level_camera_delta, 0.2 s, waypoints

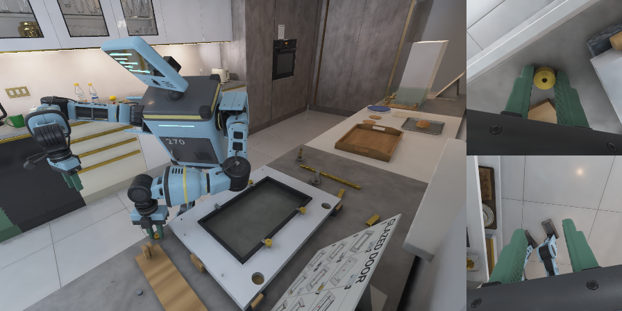R -627 446 648, 0 100 0, -89 0 45, 40. L -308 595 530, 0 100 0, 100 0 -3, 24. Base. Camera 610, -2 47 88, 100 5 0

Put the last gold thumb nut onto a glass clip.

R500500500499499500500 L500494500500501500492 B499500500
